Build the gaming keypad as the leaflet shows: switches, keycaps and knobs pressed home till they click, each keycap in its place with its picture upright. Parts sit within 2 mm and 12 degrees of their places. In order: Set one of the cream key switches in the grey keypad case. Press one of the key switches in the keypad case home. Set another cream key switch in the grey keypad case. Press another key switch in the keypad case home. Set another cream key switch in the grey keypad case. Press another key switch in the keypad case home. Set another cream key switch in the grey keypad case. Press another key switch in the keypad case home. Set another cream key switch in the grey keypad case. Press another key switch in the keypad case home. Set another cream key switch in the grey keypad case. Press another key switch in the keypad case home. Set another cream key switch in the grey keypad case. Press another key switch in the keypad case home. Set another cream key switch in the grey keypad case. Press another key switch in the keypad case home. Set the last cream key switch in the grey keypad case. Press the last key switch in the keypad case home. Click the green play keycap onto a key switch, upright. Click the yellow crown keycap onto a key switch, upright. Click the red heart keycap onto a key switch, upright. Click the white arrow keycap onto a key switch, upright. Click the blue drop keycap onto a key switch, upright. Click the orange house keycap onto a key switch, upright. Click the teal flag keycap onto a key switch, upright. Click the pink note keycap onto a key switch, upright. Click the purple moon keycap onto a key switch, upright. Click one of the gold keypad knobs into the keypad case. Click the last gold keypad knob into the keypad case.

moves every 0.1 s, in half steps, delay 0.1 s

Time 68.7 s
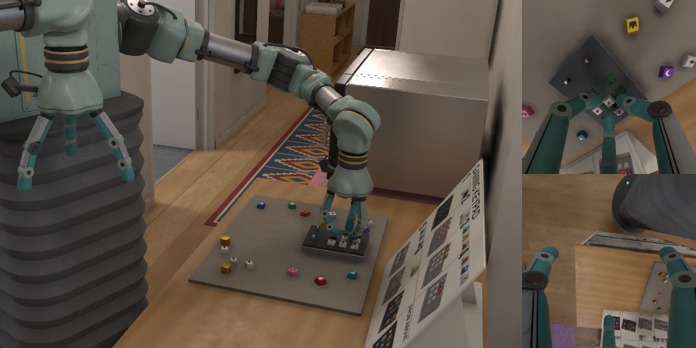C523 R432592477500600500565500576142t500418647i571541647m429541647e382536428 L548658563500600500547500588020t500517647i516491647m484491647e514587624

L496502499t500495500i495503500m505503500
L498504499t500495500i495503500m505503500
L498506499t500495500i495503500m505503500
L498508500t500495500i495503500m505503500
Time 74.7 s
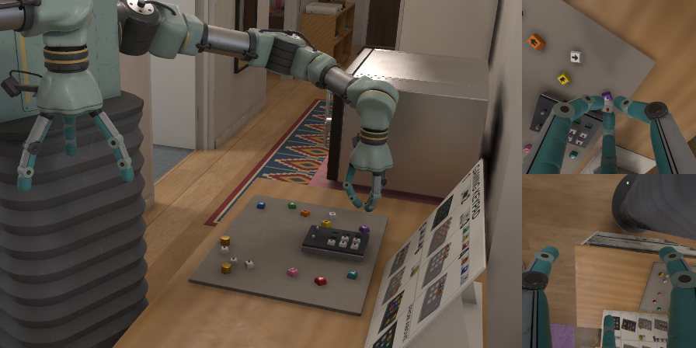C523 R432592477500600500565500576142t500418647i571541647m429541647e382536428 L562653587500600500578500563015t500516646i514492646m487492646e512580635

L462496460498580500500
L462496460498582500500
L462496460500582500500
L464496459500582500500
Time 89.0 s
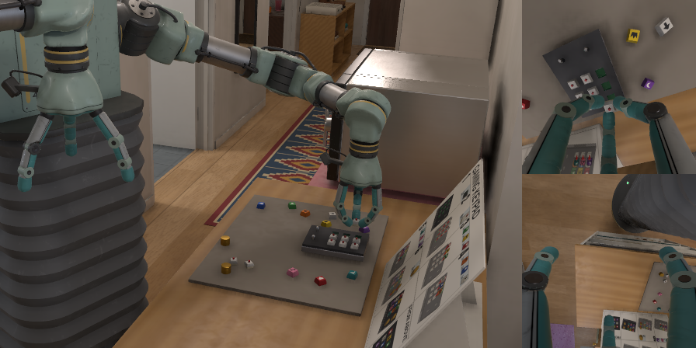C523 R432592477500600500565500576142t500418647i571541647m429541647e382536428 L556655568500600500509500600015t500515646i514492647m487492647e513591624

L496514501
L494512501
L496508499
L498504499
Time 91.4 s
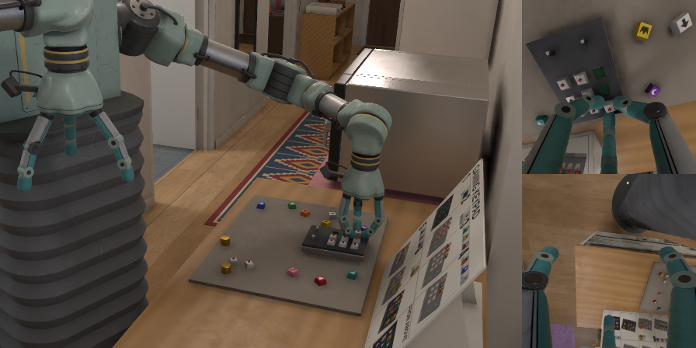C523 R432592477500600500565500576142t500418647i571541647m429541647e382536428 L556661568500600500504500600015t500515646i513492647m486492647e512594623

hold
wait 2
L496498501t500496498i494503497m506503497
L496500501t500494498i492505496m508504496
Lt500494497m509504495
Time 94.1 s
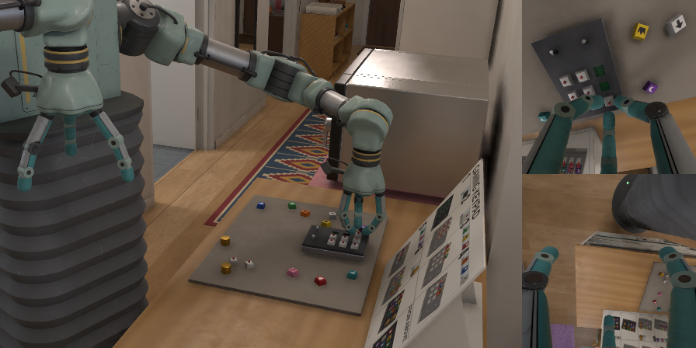C523 R432592477500600500565500576142t500418647i571541647m429541647e382536428 L556659568500600500504500600015t500516647i513492647m487492647e512593623

L496506499t500495500i495503500m505503500
L496508499t500494500i495503500m505503500
L496508501t500494500i495503500m505503500
L496506501i494503499m501501499
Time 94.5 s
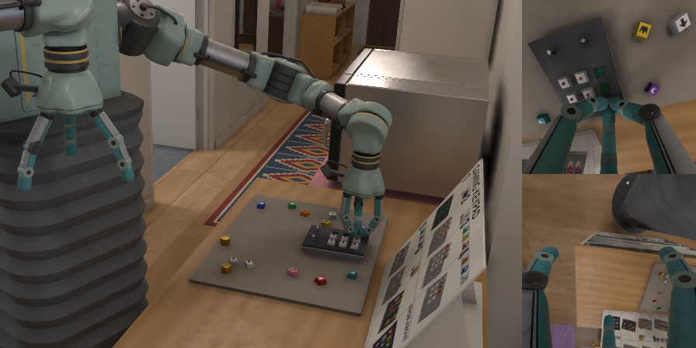C523 R432592477500600500565500576142t500418647i571541647m429541647e382536428 L556660567500600500504500600004t500510647i509495648m491495647e512593623

Lt500498498i495503497m504502497
L498508500t500495496i492505494m508505495
Li491505494m509505495
Lt500494497
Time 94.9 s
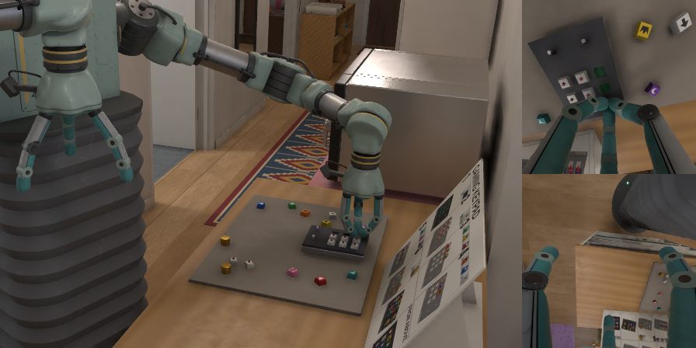C523 R432592477500600500565500576142t500418647i571541647m429541647e382536428 L556660567500600500504500600003t500509647i509495647m491495647e512594623

hold
L499504502
L499498502500502500500t500496498i493503496m506503497
L496488501500508500500t500501499i499500498m501500499
L487474497500524500500t500512500i510494499m491494500
L473462490500542500500t500515500i513493500m488493500
L447460478500560500500t500511501i511494501
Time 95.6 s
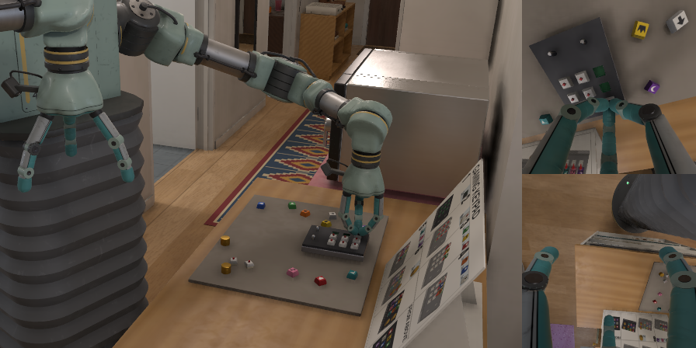C523 R432592477500600500565500576142t500418647i571541647m429541647e382536428 L555658567500600500513500599012t500515646i512493646m488493646e513591624

L426468466500570500500i505497501
L408482458500574500500
L401490456500574500500
L399496454500576500500
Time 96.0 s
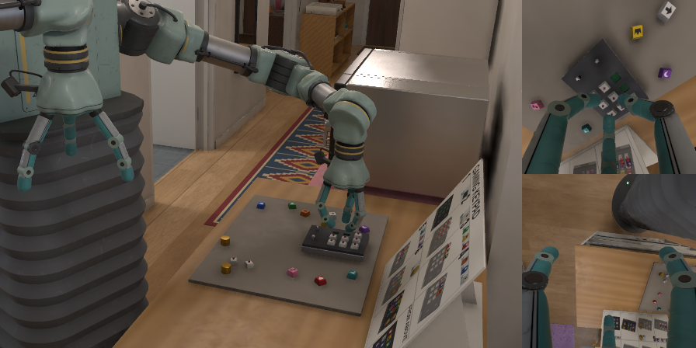C523 R432592477500600500565500576142t500418647i571541647m429541647e382536428 L542653561500600500554500584029t500522647i519489647m480489646e513589625

L401498454500576500500
L400498452500576500500
L400498452500574502500
L401496454500574502500
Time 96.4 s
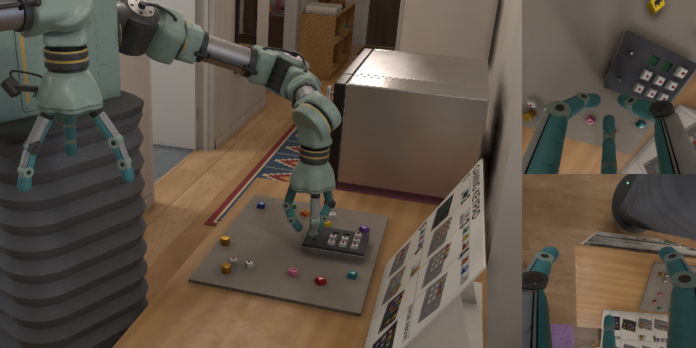C523 R432592477500600500565500576142t500418647i571541647m429541647e382536428 L523653552501600500587499549029t500522647i519489647m480489646e514590621

L401498456500574502500
L403504457500576500500
L409512462500574500500
L429522470500568500500
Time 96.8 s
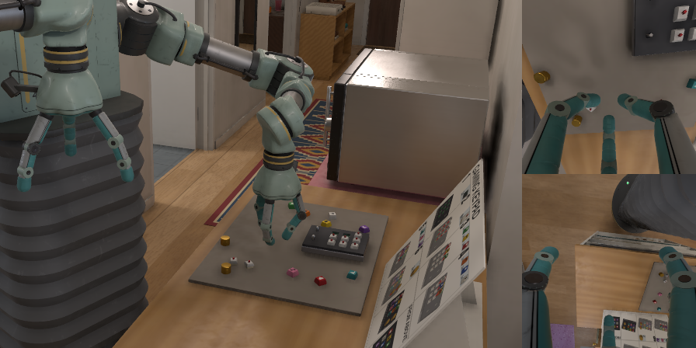C523 R432592477500600500565500576142t500418647i571541647m429541647e382536428 L508654545500600500600500509029t500522647i519489647m480489646e515591615

L452528481500558500500
L475530490500538500500
L489524496500520500500
L496514499
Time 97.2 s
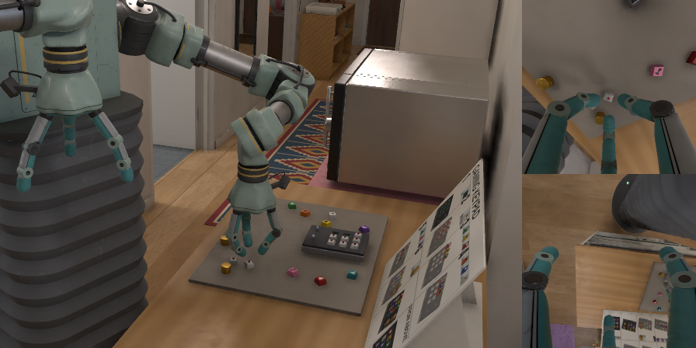C523 R432592477500600500565500576142t500418647i571541647m429541647e382536428 L497659540501600500595500470029t500522647i519489647m480489646e515594608

hold
L499500502500500500500
hold
hold
hold
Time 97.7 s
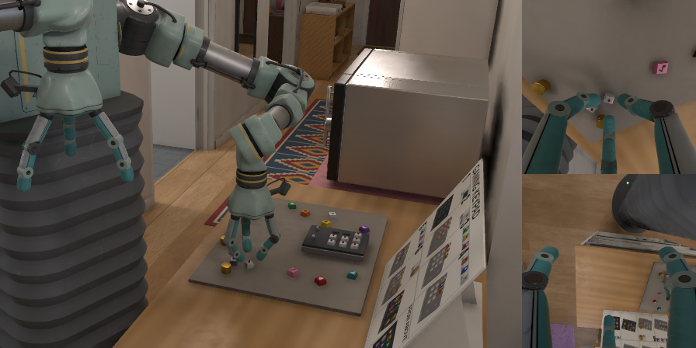C523 R432592477500600500565500576142t500418647i571541647m429541647e382536428 L497661540500600500595500468029t500522647i519489647m480489646e515595608

hold
hold
L500498500
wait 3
L496506501
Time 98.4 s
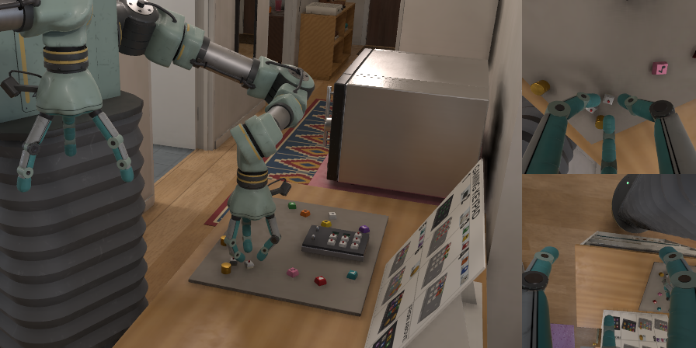C523 R432592477500600500565500576142t500418647i571541647m429541647e382536428 L498661540500600500595500468029t500522647i519489647m480489646e515595608

L496514501500502500500
L496522501
L498520500t500498500i498501500m502501500
L498516500t500496498i495503498m504502498
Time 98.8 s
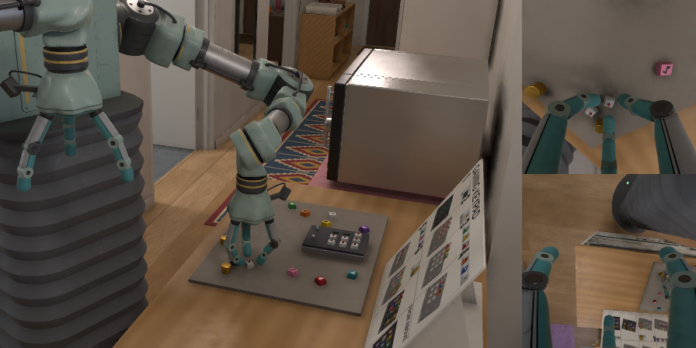C523 R432592477500600500565500576142t500418647i571541647m429541647e382536428 L497665540500600500594500467028t500522647i519489647m480489646e514597608

L498510500t500498500i499501500m502501500
hold
Lt500501501
hold
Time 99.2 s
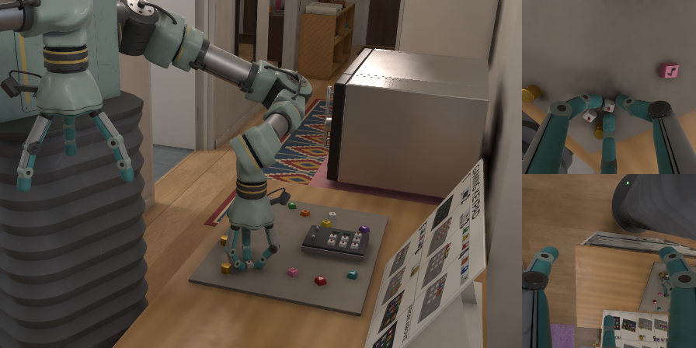C523 R432592477500600500565500576142t500418647i571541647m429541647e382536428 L497666540500600500594500467025t500520647i518490647m482490646e514597608

L498498500t500495500i496502500m503502500
hold
Lt500494500i495502500m504502500
L496498501t500494500i495503500m504502500
Lt500499499i499501499m501500500
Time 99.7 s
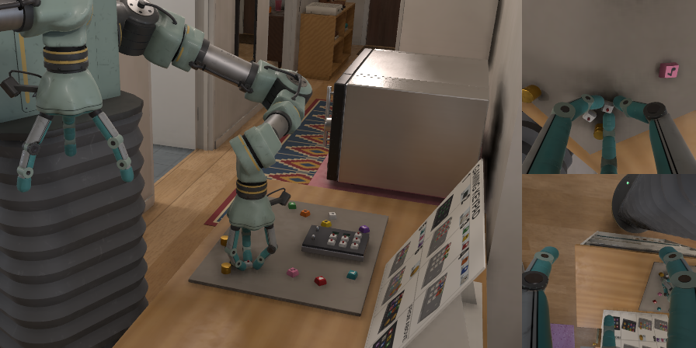C523 R432592477500600500565500576142t500418647i571541647m429541647e382536428 L497666540500600500594500467016t500515647i514492647m485491647e514598608

Lt500497498i495503497m504503498
hold
Li496502498
hold
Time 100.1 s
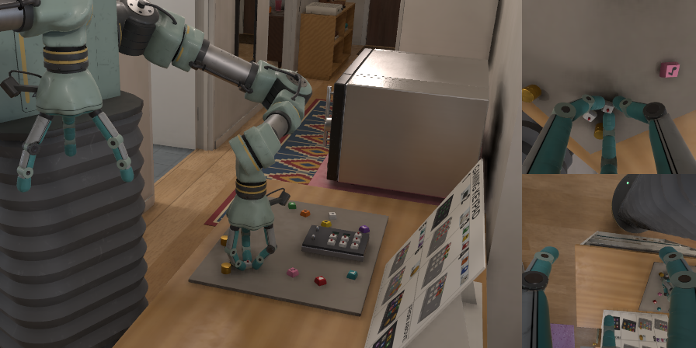C523 R432592477500600500565500576142t500418647i571541647m429541647e382536428 L497666540500600500594500467015t500515647i513492646m485492647e514598608

hold
L498492500
L498486500
L498476500
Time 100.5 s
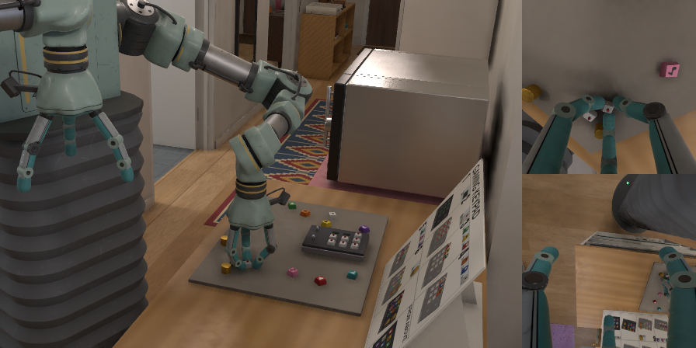C523 R432592477500600500565500576142t500418647i571541647m429541647e382536428 L497665540500600500594500467015t500515647i513492646m485492647e514597607

L500468502500502500500
L508456508500510500500
L522446515500518500500
L548446530500526500500
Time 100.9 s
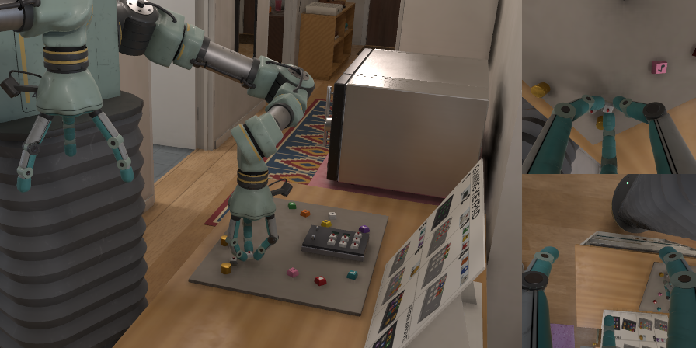C523 R432592477500600500565500576142t500418647i571541647m429541647e382536428 L499659541500600500593500462015t500515647i513492646m485492647e516592609

L574456542500530500500
L593474552500532500500
L600490556500532500500
L606498557500532500500
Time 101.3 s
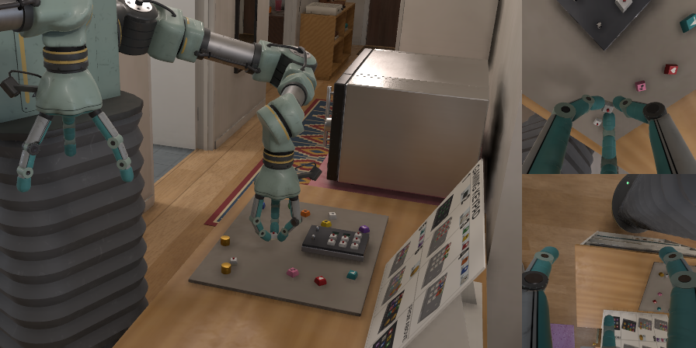C523 R432592477500600500565500576142t500418647i571541647m429541647e382536428 L515653549500600500583500445015t500515647i513492646m485492647e517584619

L608498556500532500500i497503499
L610496556500532500500
L606496557500532498500
L598496557500532498500
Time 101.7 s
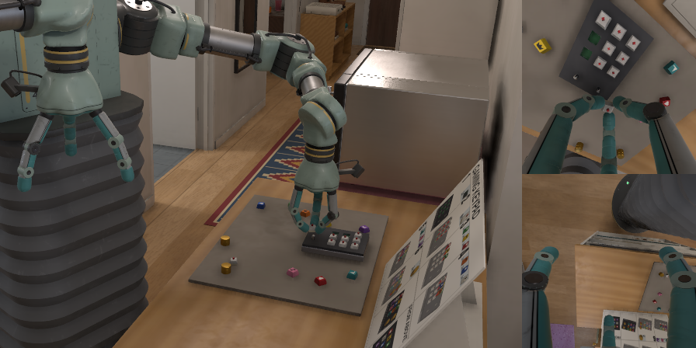C523 R432592477500600500565500576142t500418647i571541647m429541647e382536428 L535653560499600500570500429015t500515647i513493647m485492647e516579626

L587498553500532498500
L564504542500528500500
L541510527500524500500
L520514514500516498500
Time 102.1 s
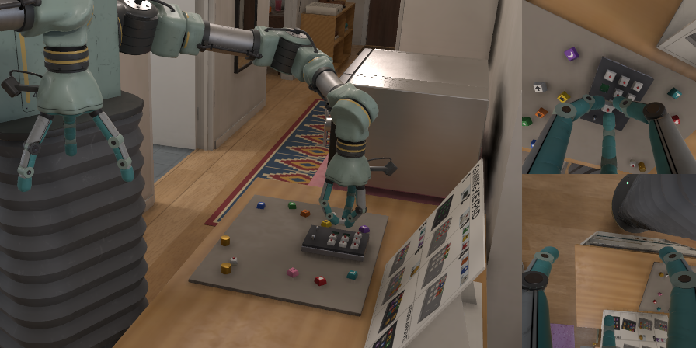C523 R432592477500600500565500576142t500418647i571541647m429541647e382536428 L549654568499600500556500417015t500515647i513493647m486492647e515577628

L505516505500510498500
L499514502
L498512500
L498508500
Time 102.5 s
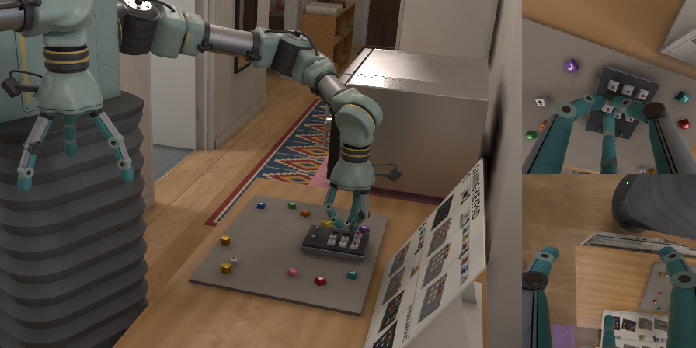C523 R432592477500600500565500576142t500418647i571541647m429541647e382536428 L550658569500600500553500415015t500515647i513493647m486492647e515579628

L498504499
hold
hold
hold
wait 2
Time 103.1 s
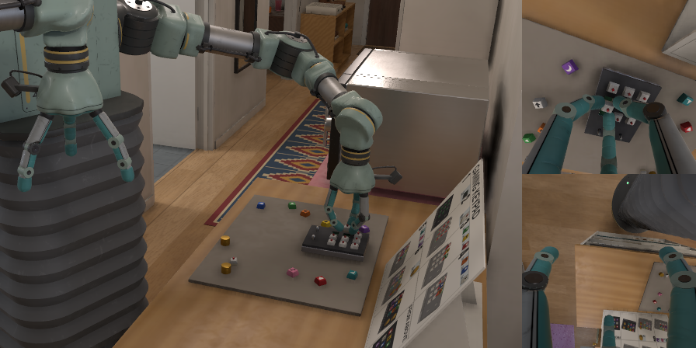C523 R432592477500600500565500576142t500418647i571541647m429541647e382536428 L550659569500600500553500415015t500515647i513493647m486492647e515579627

L496496499
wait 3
L496498501500496500500
L498500500500492500500
L498504500
L498504500i497502498m503504497
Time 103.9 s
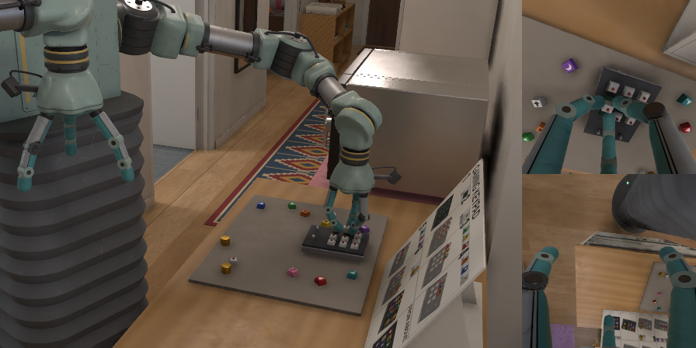C523 R432592477500600500565500576142t500418647i571541647m429541647e382536428 L550659569500600500555500416015t500515647i513493647m486492647e515579627

L496504501
L498504500
hold
L498502500
